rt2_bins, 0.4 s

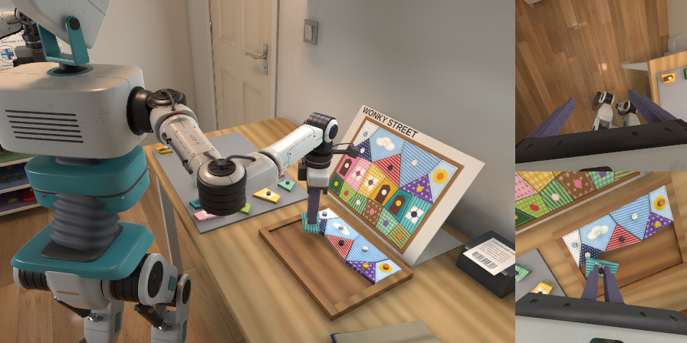R 51 -602 855, 0 0 -100, -100 -7 0, 13. L 332 279 1045, 0 0 -100, 50 -87 0, 128. Base. Camera -713 -571 1451, 85 13 -52, 15 -99 0

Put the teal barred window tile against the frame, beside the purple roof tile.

0 110 116 128 129 129 106 255 128 128 128 128 128 128 0 128 128 128
